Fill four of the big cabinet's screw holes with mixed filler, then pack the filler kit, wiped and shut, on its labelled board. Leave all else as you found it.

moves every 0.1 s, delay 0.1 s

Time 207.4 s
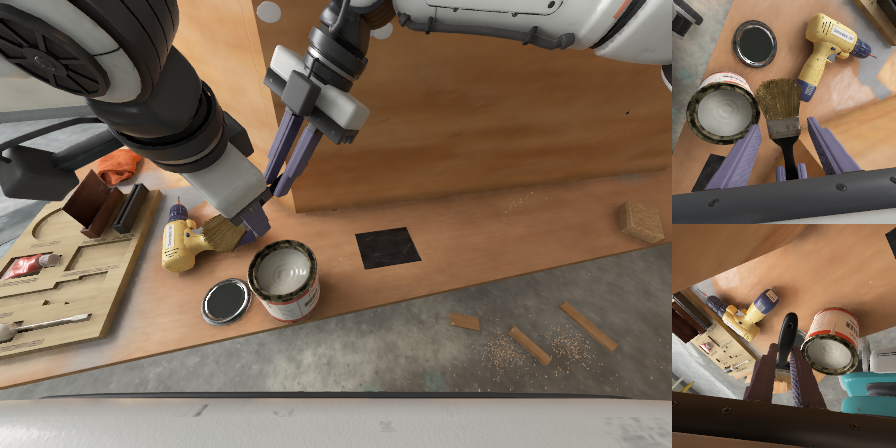C552 R472558320449584482573531439019e573504299 L462562310490593535427469561067e394502287 E500551

hold
L500500500500501500460
L500500500500501500460
L500500500500500500460
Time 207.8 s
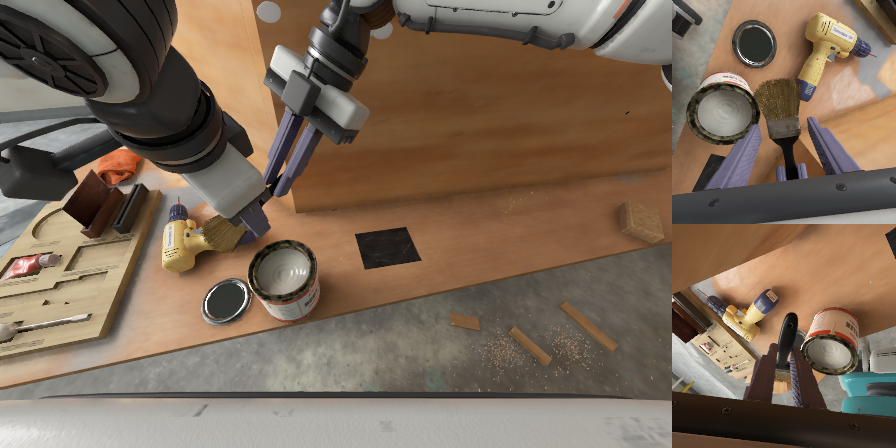C552 R472558320449584482573531439019e573504299 L462562310490593536427469561067e394502287 E500551

hold
L500500500500500500460
L500500500500500500490
L500500500500500500490
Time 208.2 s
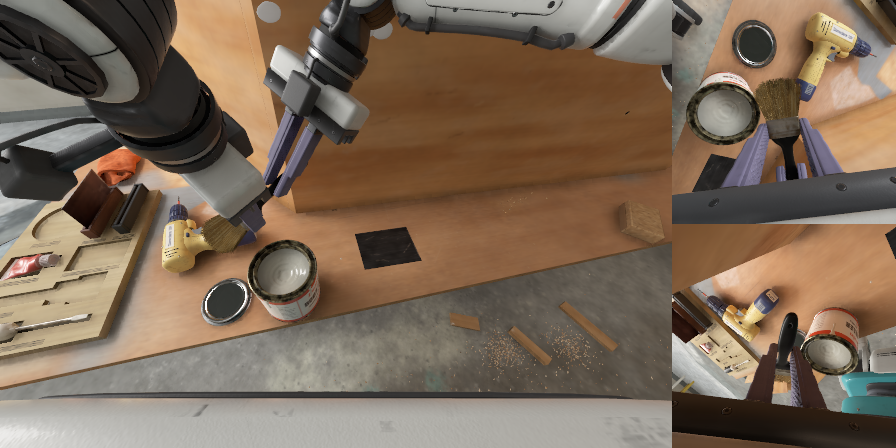C552 R472558320449584482573531439019e573504299 L462562310490593536427469561045e394502287 E500551

L500500500500500500490
hold
hold
hold
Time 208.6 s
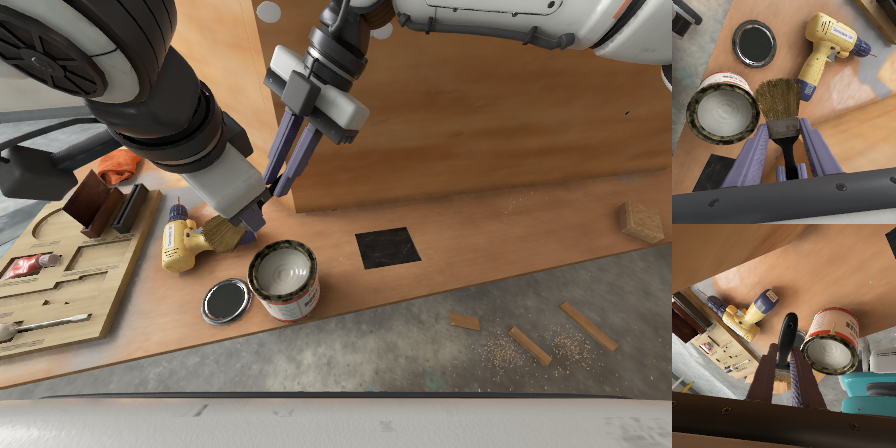C552 R472558320449584482573531439019e573504299 L462562310490593536427469561045e394502287 E500551

hold
R500500500500500500540
R500500500500500500540
R500500500500500500540
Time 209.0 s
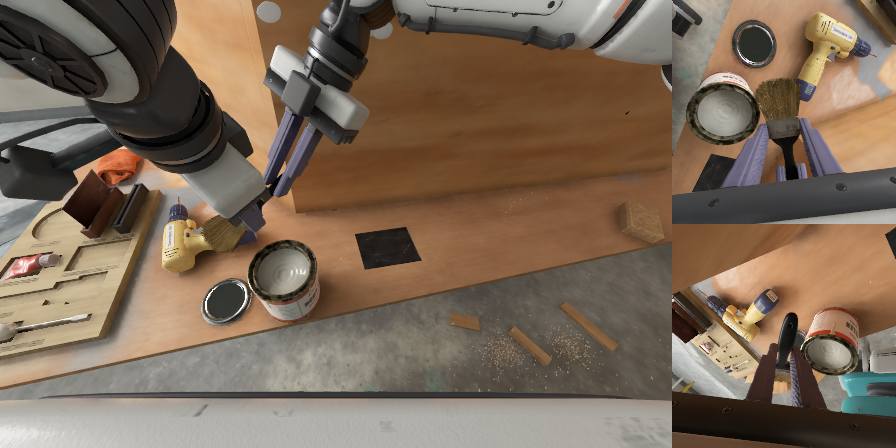C552 R472558320449584482573531439019e573504299 L462562310490593536427469561045e394502287 E500551

R500500500500500500540
R500500500500500500540
R500500500500500500540
R500500500500500500528
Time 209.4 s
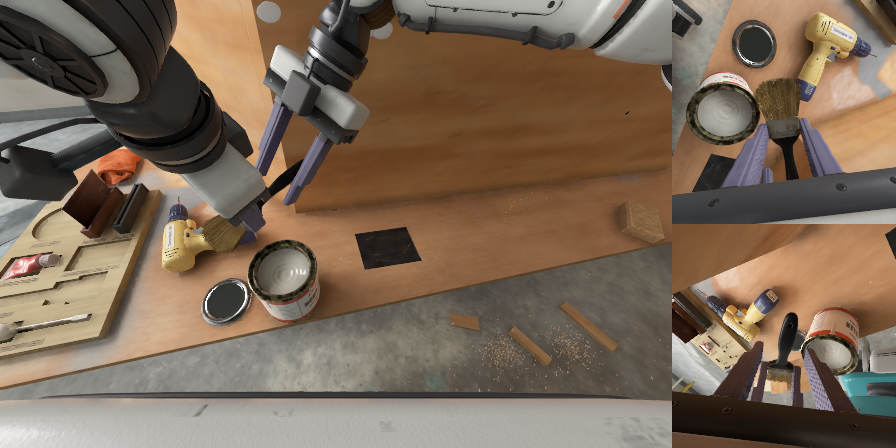C552 R472558320449584482573531439059e573504299 L462563310490593536427469561045e394502287 E500551

hold
hold
hold
hold
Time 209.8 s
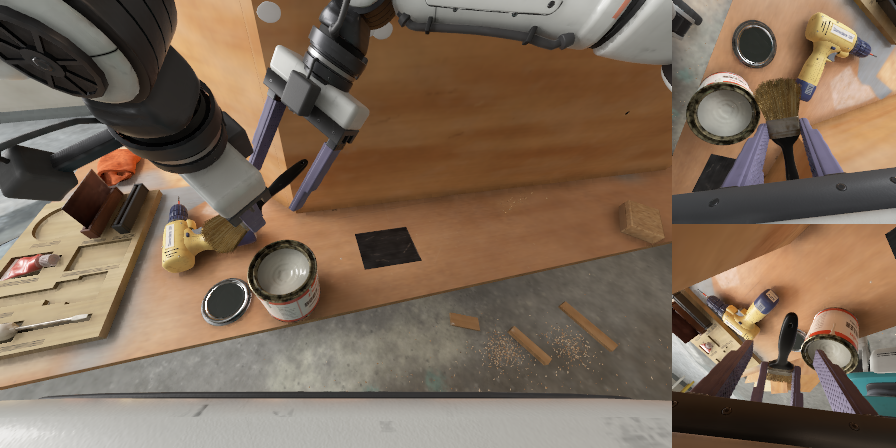C552 R472558320449584482573531439087e573504299 L462563310490593536427469561045e394502287 E500551

hold
hold
hold
hold
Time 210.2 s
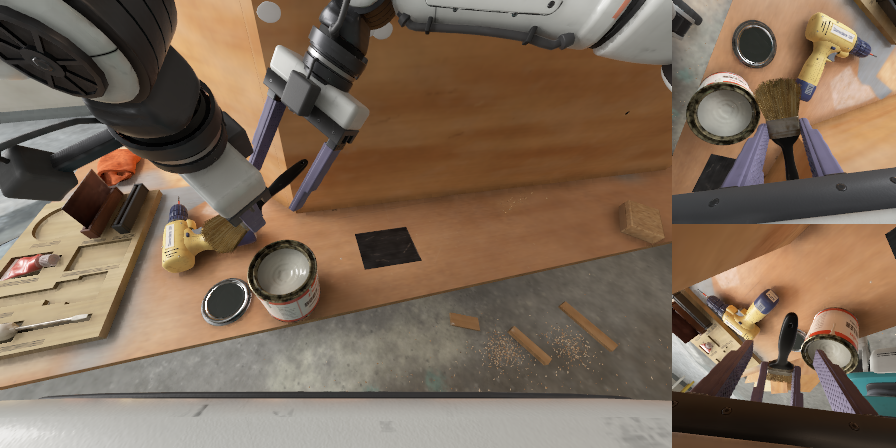C552 R472558320449584482573531439087e573504299 L462563310490593536427469561045e394502287 E500551

hold
R502497501
R506490502
R515483504501500499500 L495501499500496499500
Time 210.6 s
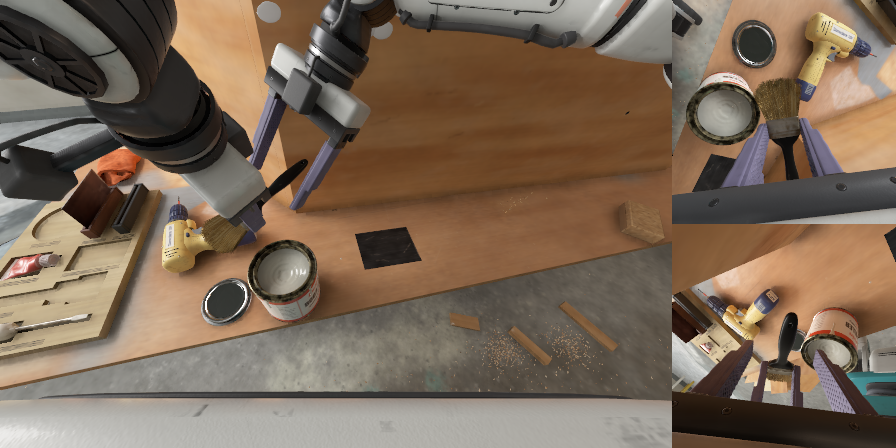C552 R473557321449584482573531439087e574504298 L462563310490593536427469561045e394502287 E500551

R527477506502500498500 L486503498500490498500
R539483506503501497500 L472507496500482496500
R549499504505501494500 L458510495500472494500e469510476
R554511503506501492500 L449512493499466494500e465512469
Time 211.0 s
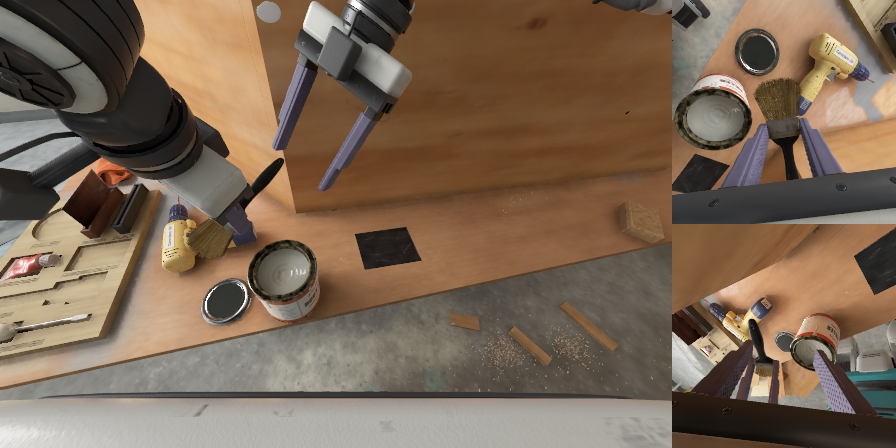C552 R487550323452587486574531440087e581500295 L453565309487594533414473544045e388504283 E500551

R555513503506501492500 L446513492499465494500
R555513504506501492500e532497480 L446513492500464494500
R555513503506501491500 L447513492500464494500
R555513503506501491500 L447513491499464494500
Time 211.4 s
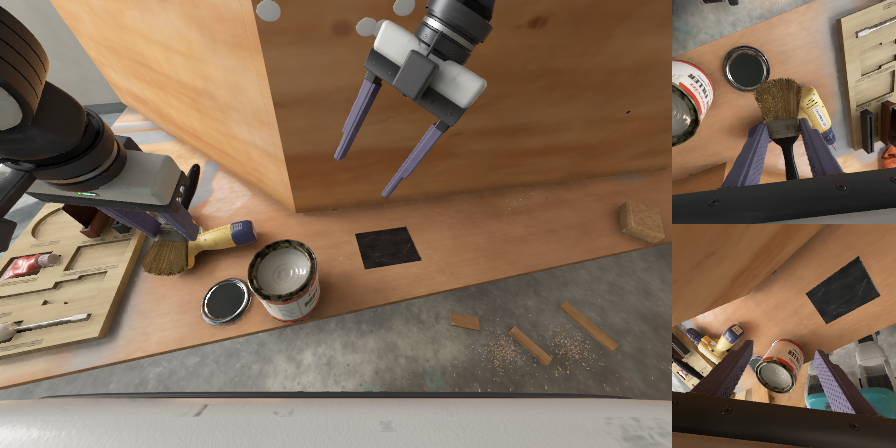C552 R512556324463593496576528441087e597499286 L429570306482596524402484492045e372512268 E500551

R555513503506501492500 L447513492499464493500
R556513503507501492500 L447513492500464493500
R556513503507502491500 L447513492500464494500
R555512503506502491500 L448513493499464494500
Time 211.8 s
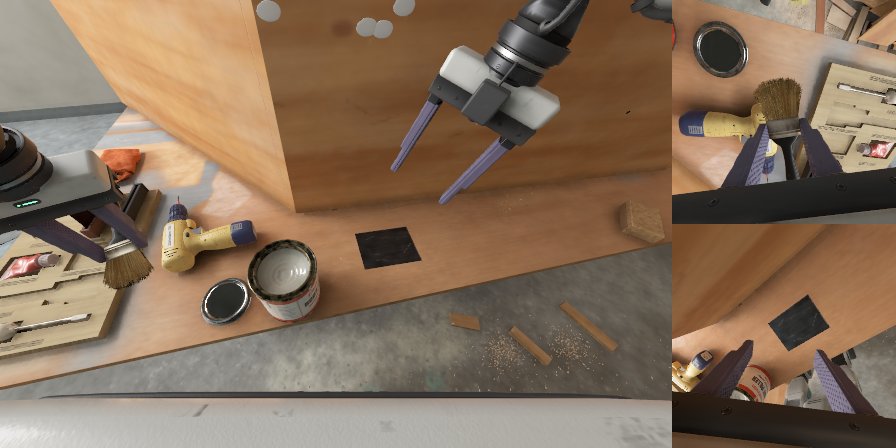C552 R537562326474596506578525443087e611502276 L405577303484598512420494440045e362523247 E500551

R555512503506501491500e522508475 L448513493499464494500
R555513504506501491500e521510474 L449513493500464494500
R555512503506502492500e520513473 L449513493500464494500
R556512503506502492500 L449512494500464494500
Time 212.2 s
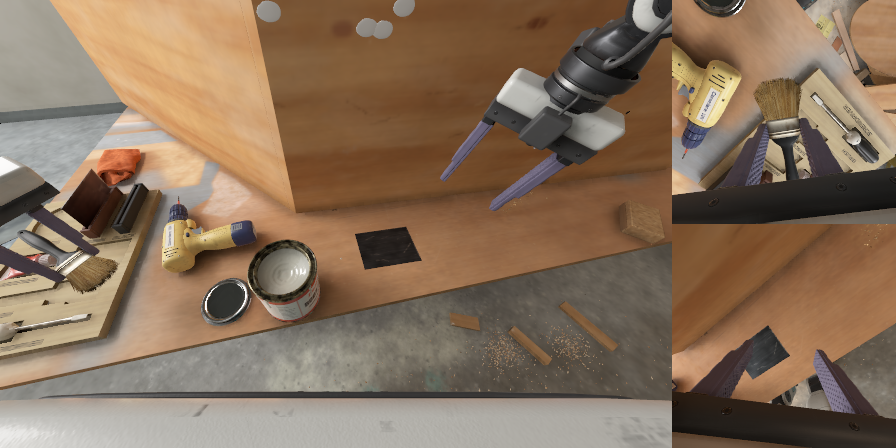C552 R561567327487598516580520443087e622506264 L382583299490599503464500407045e359530231 E500551

R556511504507501491500 L450512495500464494500
R556512503507501491500 L457516496500470495500
R555512503507502491500 L470522497500480497500
R555512503506502492500 L483523499500489499500e502506496
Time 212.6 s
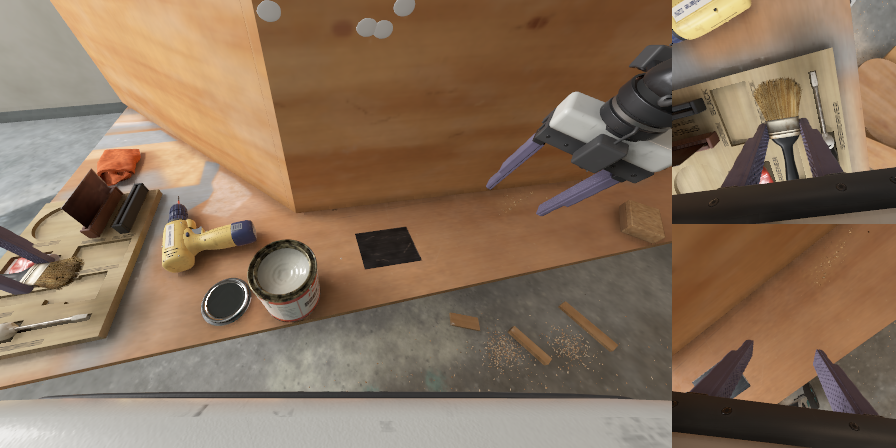C552 R586572328499596527581517443087e630515251 L362590297500600500513500401045e359533223 E500551

R556511503506501492500 L494519501500495500500e500504499
R556511504507501491500 L500512501
R555511504507502491500 L501505500
R555511503507502492500 L500501501
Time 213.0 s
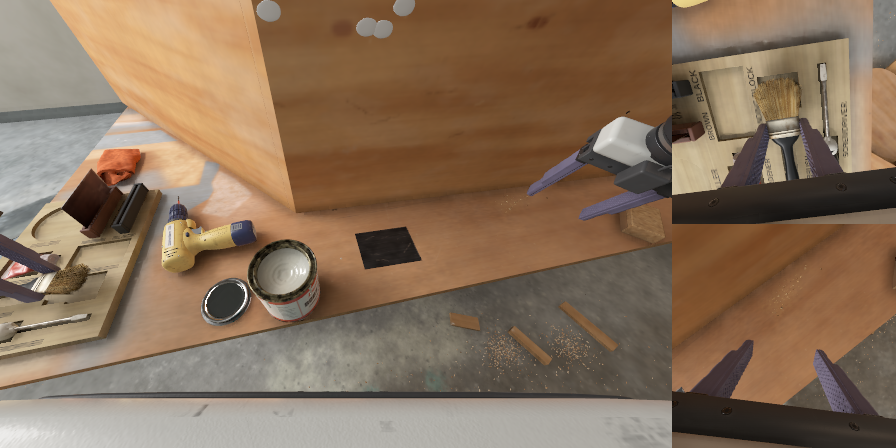C552 R611578329512592536581512443087e634525238 L359597296500600499520499402045e359534222 E500551

R555510503507502492500
R556510503507502492500
R555511503507502492500
R555511503507502491500e498513484
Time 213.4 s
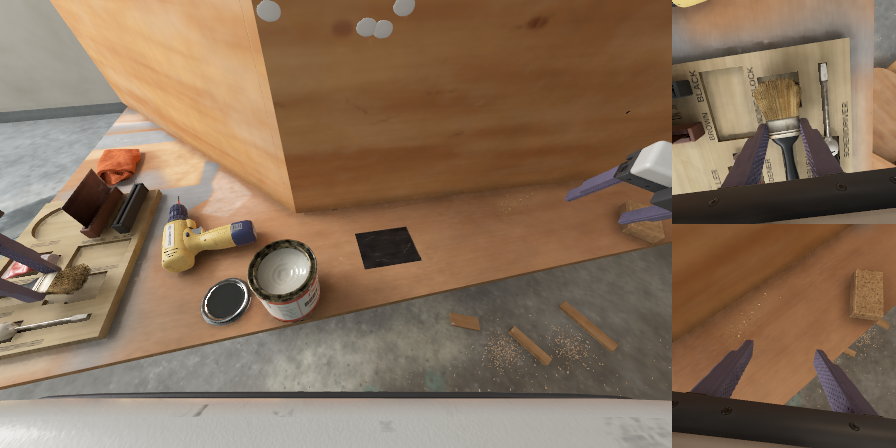C552 R636582330523586545581508442087e635532228 L359597297500600499520499402045e359534222 E500551

R555510503507501491500e499512485
R555509503507501492500e499508488
R555510503507502492500e499506492
R554510504507502492500e499504495
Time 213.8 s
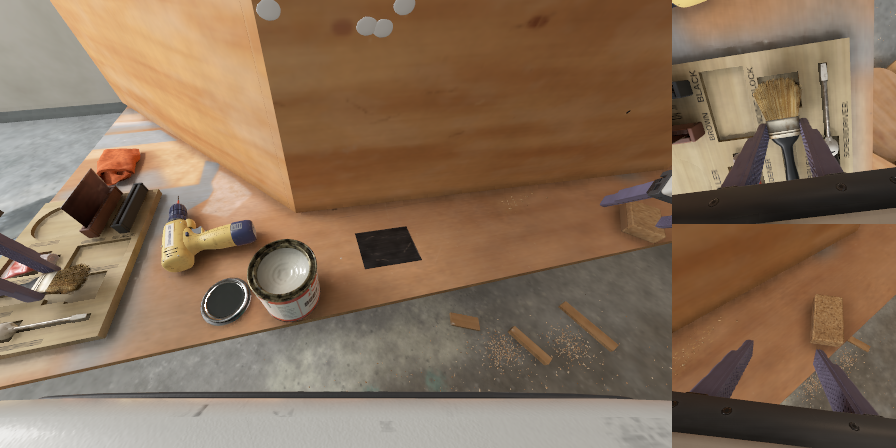C552 R661587331535578552581504441087e634536221 L359597297500600499520499402045e359534222 E500551

R554509503507501492500
R546508502507501493500
R532506502505501495500
R518502502503501497500
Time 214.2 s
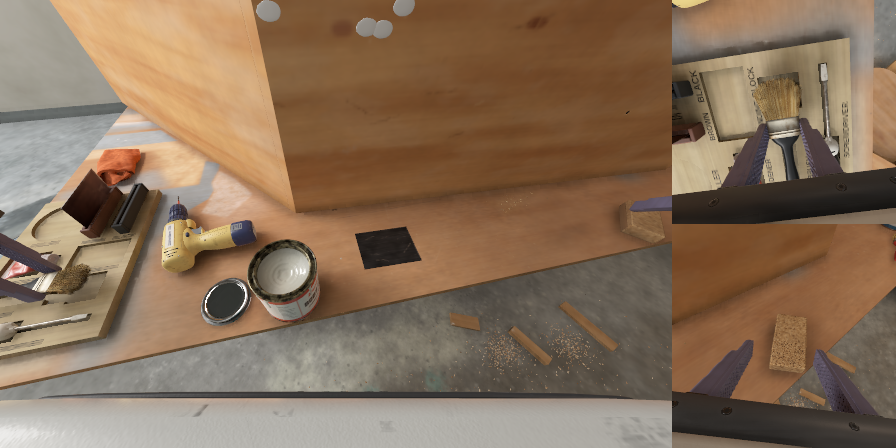C552 R683591332543569558580501440087e634537220 L359597297500600499520499402045e359534222 E500551

R507500501
hold
hold
hold
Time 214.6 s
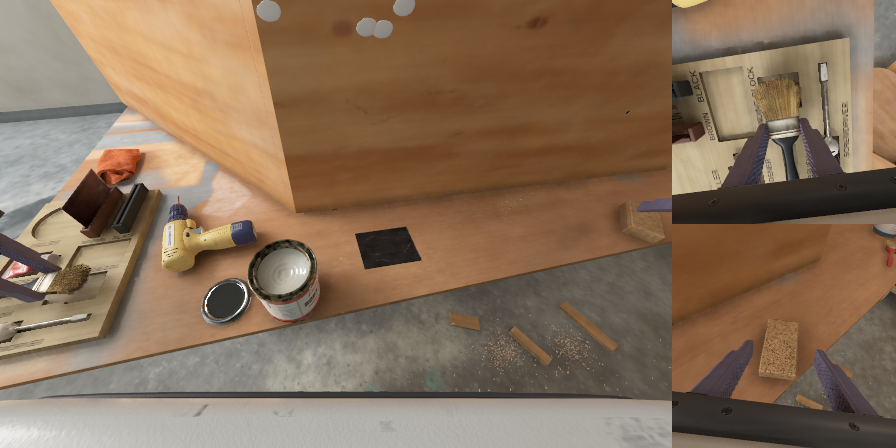C552 R686592332545567559580500439087e634537221 L359597297500600499520499402045e359534222 E500551

hold
R498513502500499500500 L502506500
R496526503500497500500e502492507 L503513500501501500500
R497529502e501491508 L502514501
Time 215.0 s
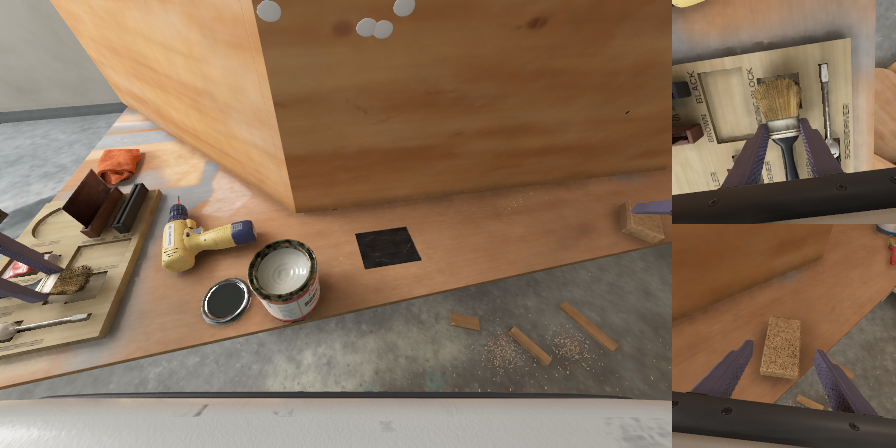C552 R686595333544567560580500440087e634536222 L360599297500600500520500402045e359534222 E500551

R498526500e501494509 L500511500
R499518500 L500508500
R500510499 L500505500
R501504499
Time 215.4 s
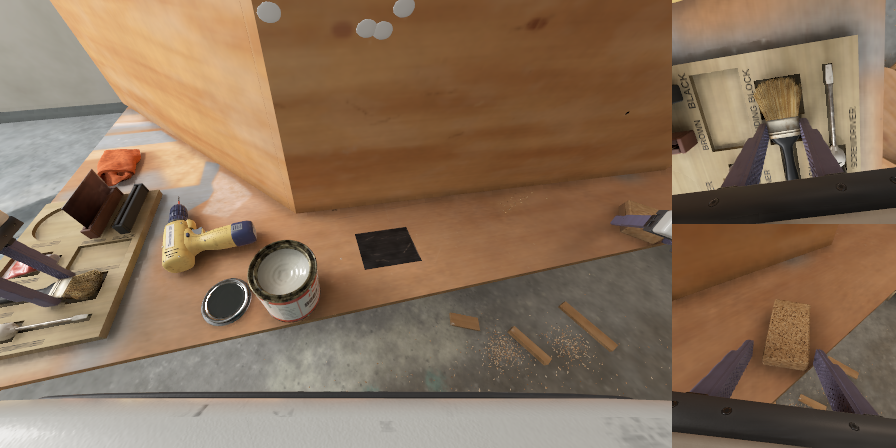C552 R685606333543567561581500442087e635534225 L360604297500600500519500402045e359534222 E500551

hold
hold
hold
R500500500500500500460 L500500500500500500515
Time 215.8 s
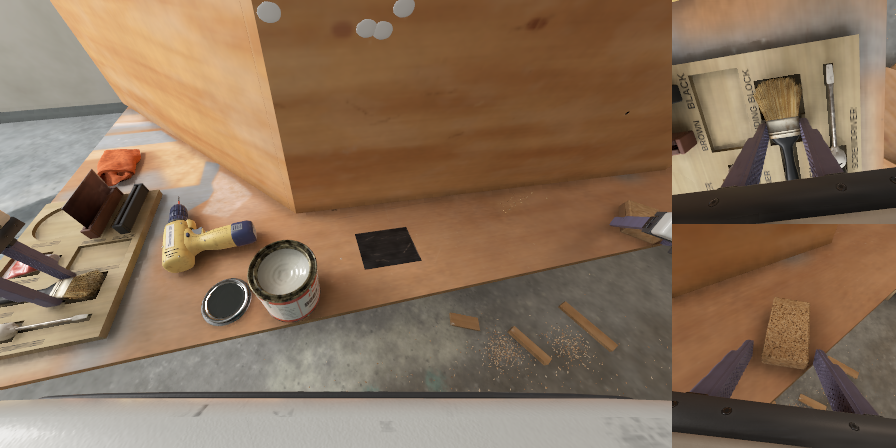C552 R685606333543567561581500441087e635534225 L360604297500600500519500402045e359534222 E500551

R500500500500500500460 L500500500500500500511
R500500500500500500460
hold
R500500500500500500460
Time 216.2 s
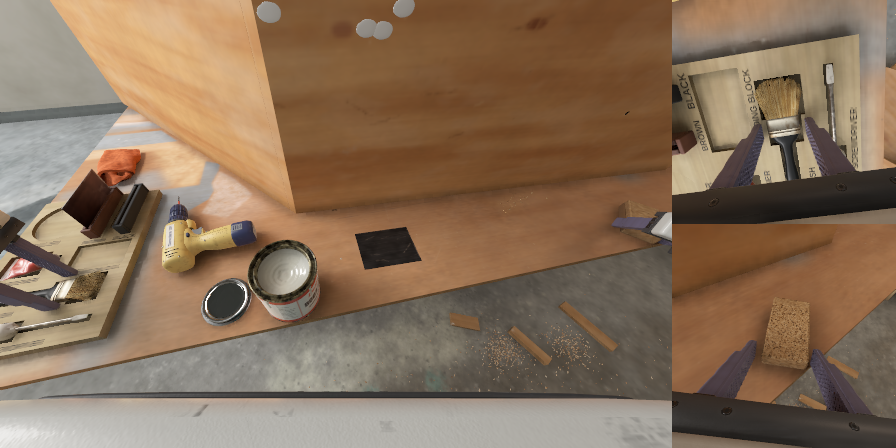C552 R685606333544567561581500441062e635534225 L360604297500600500519500402056e359534222 E500551

R500500500500500500460
R500500500500500500490
R500500500500500500490
R500500500500500500490
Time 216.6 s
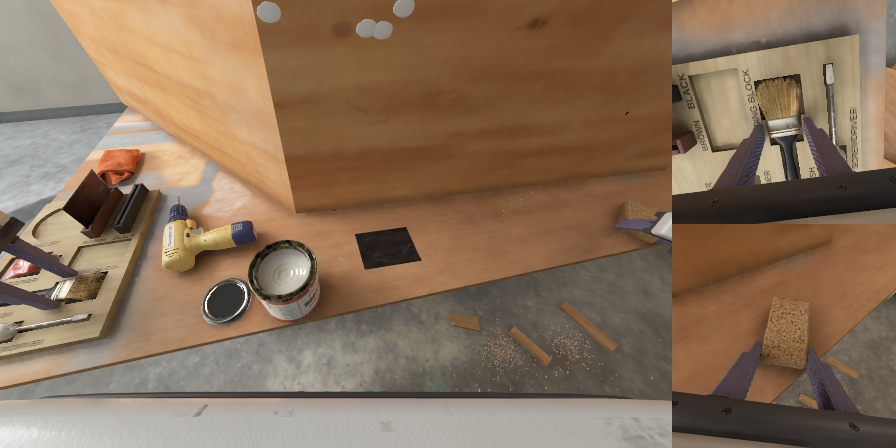C552 R685606333544567561581500441062e635534225 L360604297500600500519500402056e359534222 E500551

hold
hold
hold
L500493500
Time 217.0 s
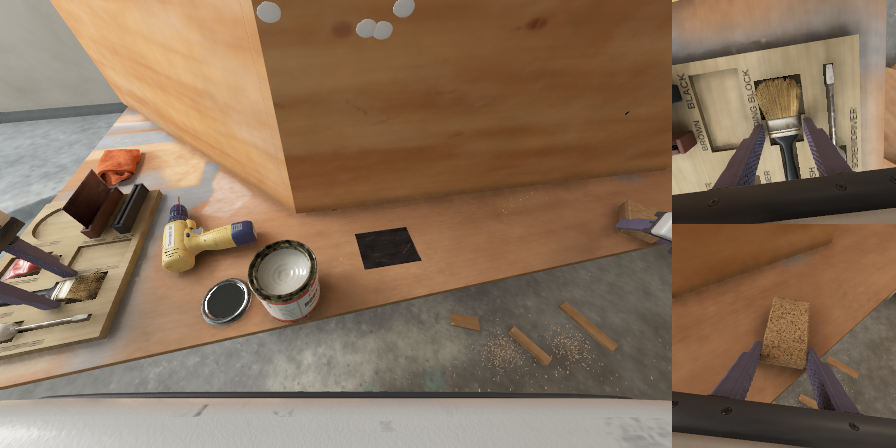C552 R685606333544567561581500441062e635534225 L360604297500600500519500402056e359534222 E500551

L500482500
L500475500
L500476500
L500483500
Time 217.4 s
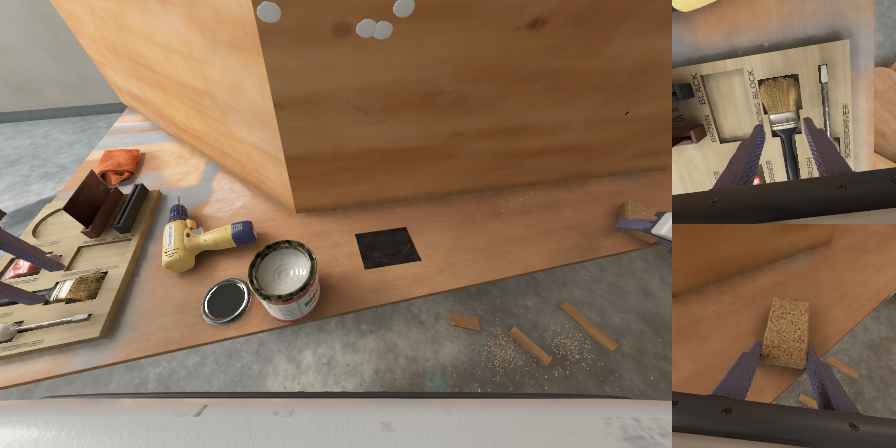C552 R685606333543567561581500441062e635534225 L360596297500600501519501402056e359534221 E500551

hold
L500499500
hold
hold
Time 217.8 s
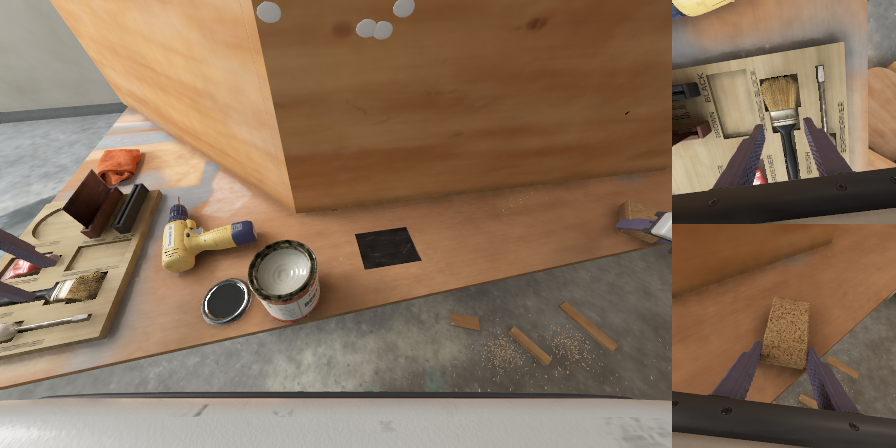C552 R685606333544567561581500441062e635534225 L360593297500600500519500402056e359533222 E500551

R500488500 L507495503501501501531
R498477500500499500500 L516490508503502502500
R488472500500495500500 L527482514506505502500
R476473501500491499500 L536476518509507503500
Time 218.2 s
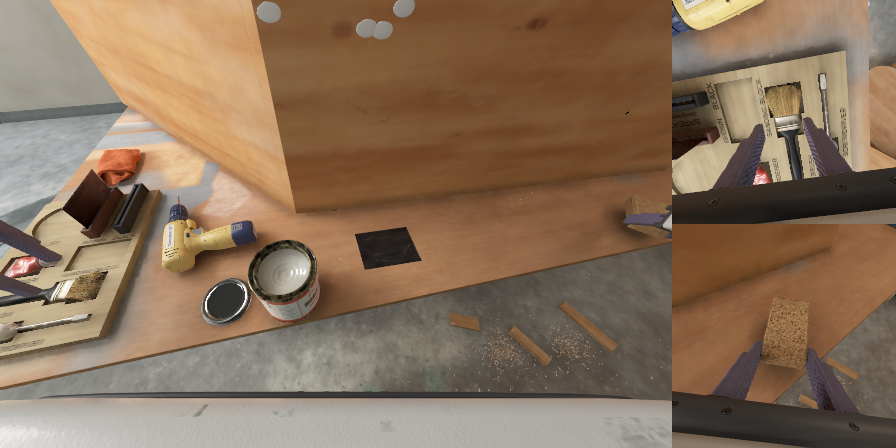C552 R684600333542567561582500443062e635534223 L365590299498600504517504401066e359533222 E500551

R460483500500485499500 L540474520509507503500
R447494499500480499500 L542474521509508503500
R442499499501478499500 L543474520509508503500
R441500499501477499500 L543475519509508503500
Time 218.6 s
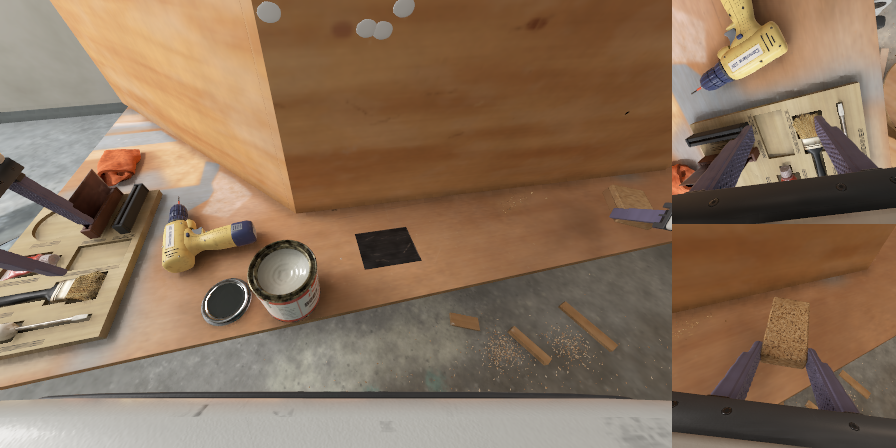C552 R664593333528566570594498465061e633536214 L383578308494598519504519402087e359531227 E500551

R441501498500477500500e497503487 L544478518507508502500
R440501498500477500500e497504490 L546481517506508502500
R440501498500477499500e498503493 L548484515505507502500
R440500497500477499500 L550486514505507502500e510479537
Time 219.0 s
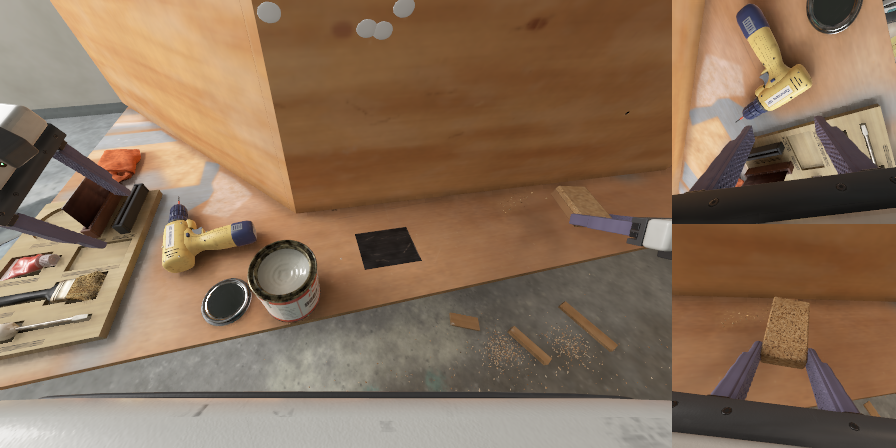C552 R638593332503565576600497499061e632537207 L403569316492595530491529405087e360526240 E500551

R440501496500477500500 L551489512504507502500e513477538
R440500497500477500500 L551489511503507502500e517476540
R441500496500477499500 L552492510502506500500e521478540
R441500495501477499500 L552495509501504499500
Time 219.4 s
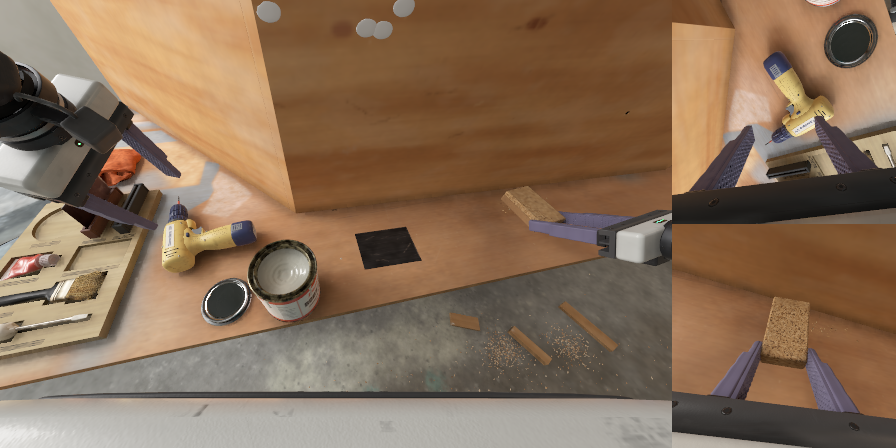C552 R612593331478566572594495533061e632537208 L426563321492593536480534408087e366516258 E500551

R440501495501477500500 L552498507500503499500
R442501494500478500500 L553501505499502498500
R442500494500478499500 L553503504498501497500e535486535
R442500494500477499500 L553504503498500496500e536487531
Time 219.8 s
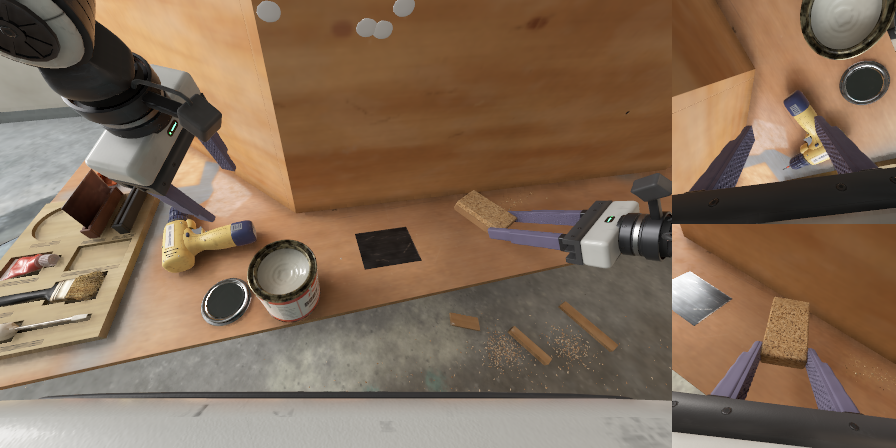C552 R585593328456566561577493563061e634535214 L450563323495593535478533408087e380507276 E500551

R443500493500477499500 L553507502497499496500e540491530
R443500493500478499500 L552510500496497497500
R444500493500478499500 L550514497495495497500
R444499492500478500500 L550517495494494496500
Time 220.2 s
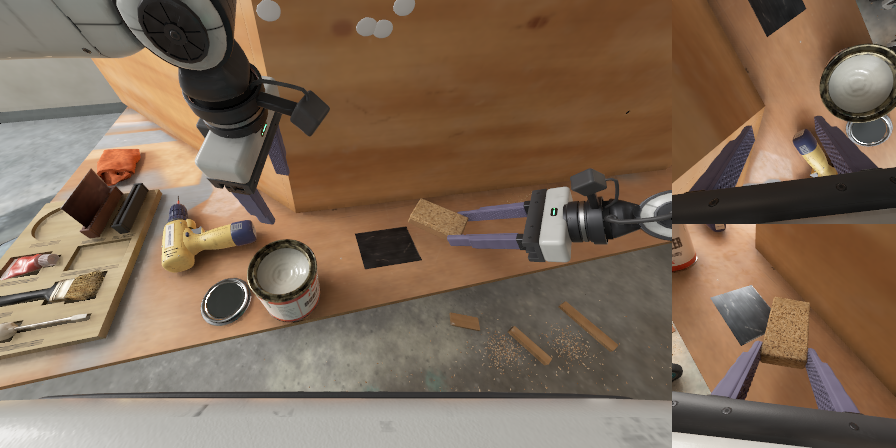C552 R559593326439567542550492586061e635532230 L474566324498595530483529406087e398503290 E500551

R444499492501478500500e490487548 L549520493492493496500
R445500492501478499500 L548521492492493496500
R446500493500478499500 L548521493492492497500e543509514
R449500493500479499500 L545520493492492497500e542511511
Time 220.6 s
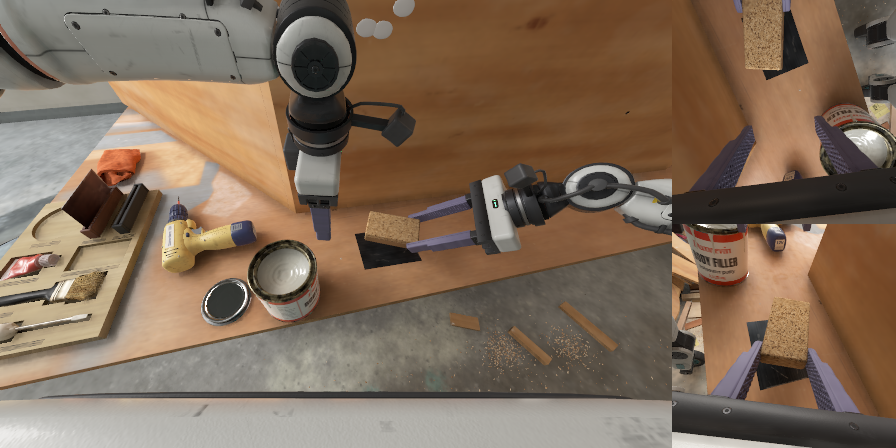C552 R534594322429568519518491598061e631527252 L496576320500598518495518402087e419506300 E500551

R461500494501484500500 L535516494494494497500e530511507
R475500496501490500500 L522510496497497498500
R488499498 L511504498499499498500
R497499499500499500500
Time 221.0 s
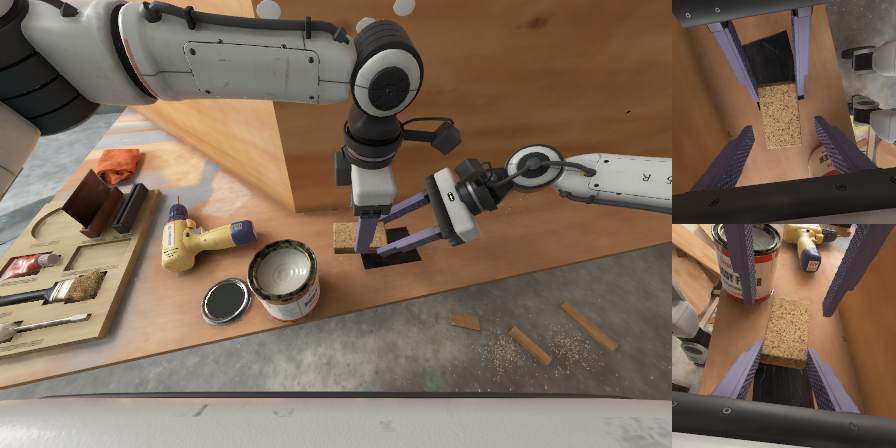C552 R519594320427569504496491599061e622525269 L509582318501600509503509400087e434510303 E500551

hold
L500500500500500500500
hold
hold
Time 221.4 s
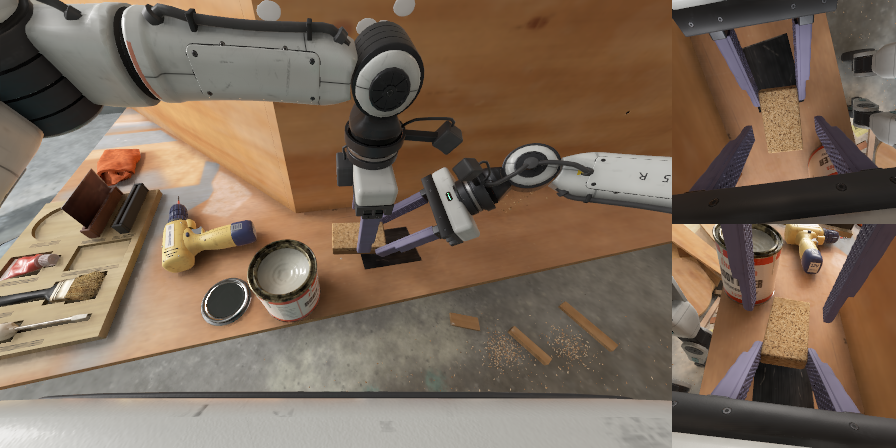C552 R519593320427569503496491599061e622525270 L510582318502600509503509400087e434510303 E500551

hold
L498511503
L497522505500499499500
L498525505
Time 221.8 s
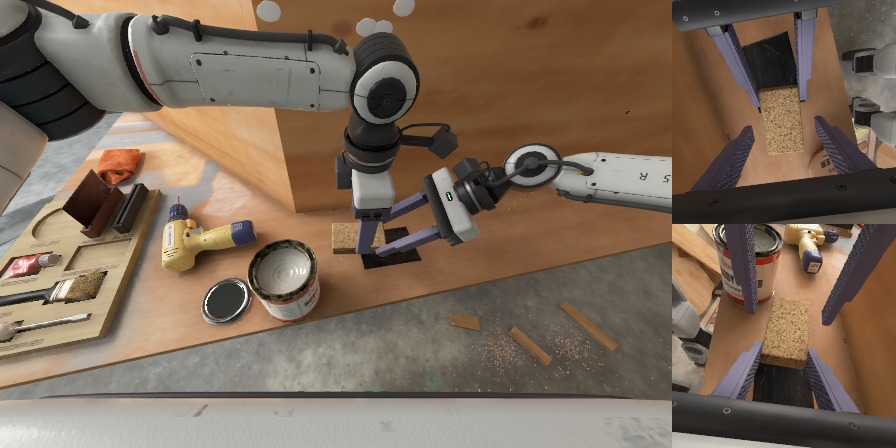C552 R519593320427569503496491599061e622525270 L509585319502600509504509400087e434511304 E500551

L499521503
L500515502
L500510501
L500505501
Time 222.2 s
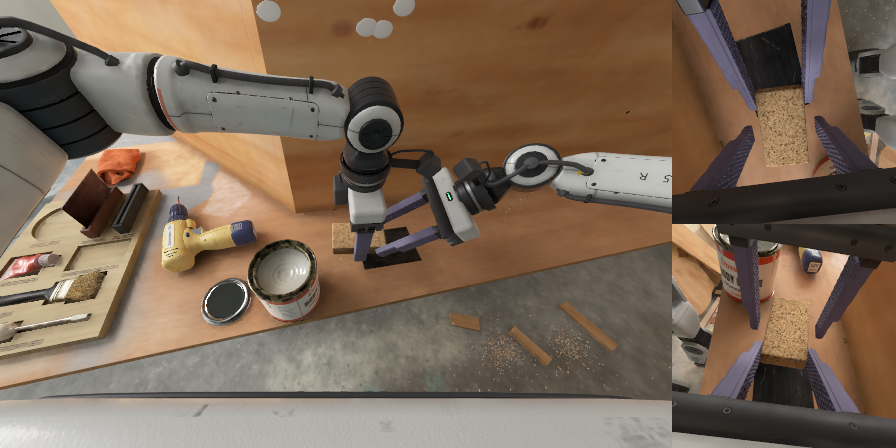C552 R519593320427569503496491599061e622525270 L509593320502600509504509401087e433517305 E500551

hold
hold
L500499500500500500460
L500499500500500500460
